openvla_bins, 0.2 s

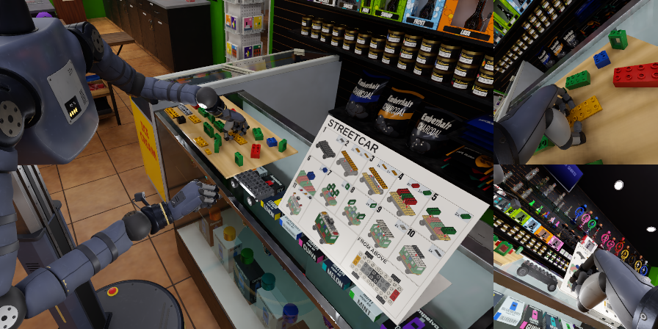R -80 89 914, 77 18 61, 45 -84 -32, 0, tips 21 44 80, 17 48 125, 6 43 74, -10 40 66, -22 39 60. L -40 -101 1305, 2 81 59, -82 35 -45, 16, tips 17 -25 106, 17 -67 108, 6 -44 75, -10 -40 66, -21 -39 60. Base. Camera 674, 0 -82 -58

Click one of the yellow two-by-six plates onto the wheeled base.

128 128 128 128 128 128 0 128 128 128 128 128 128 128 128 128 128 128 128 128 128 128 128 128 128 128 128 128 33 128 128 128 128 129 127 128 128 126 128 128 126 128 128 126 128 128 128
